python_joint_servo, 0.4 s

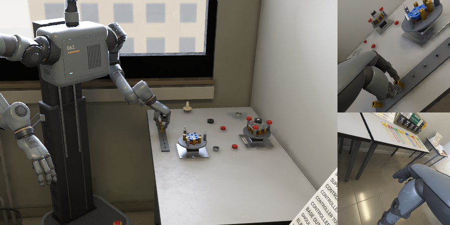R joints -10 117 -38 124 6 -14 103, 443 -405 158, 0 0 -100, 100 0 0, 96, tips 17 -13 122, 29 106 123, 6 107 125, -18 107 121. L joints -45 28 -20 132 -27 -66 75, 295 322 45, 0 0 -100, -73 -69 0, 2, tips 17 -32 124, 24 -57 125, 6 -44 69, -13 -41 63. Torso joints 739. Base. Camera 1541 -894 883, -64 65 -40, 71 71 1
right.servo_j([-0.171, 2.035, -0.667, 2.167, 0.107, -0.251, 1.790])
right.gripper.move(0.096)
right.move_thumb(0.017, -0.013, 0.122)
right.move_index(0.029, 0.106, 0.123)
right.move_middle(0.006, 0.107, 0.125)
right.move_ring(-0.018, 0.107, 0.121)
left.servo_j([-0.790, 0.488, -0.354, 2.311, -0.473, -1.160, 1.302])
left.gripper.move(0.002)
left.move_thumb(0.017, -0.032, 0.124)
left.move_index(0.024, -0.057, 0.125)
left.move_middle(0.006, -0.044, 0.069)
left.move_ring(-0.013, -0.041, 0.063)
torso.move(0.739)
base.move(0.000, 0.000, 0.000)

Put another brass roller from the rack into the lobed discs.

right.servo_j([-0.180, 2.028, -0.655, 2.166, 0.123, -0.256, 1.772])
right.move_index(0.029, 0.106, 0.124)
left.servo_j([-0.649, 0.533, -0.308, 2.419, -0.324, -1.351, 1.171])
left.gripper.move(0.000)
left.move_thumb(0.018, -0.036, 0.123)
left.move_index(0.024, -0.053, 0.124)
left.move_ring(-0.013, -0.042, 0.062)
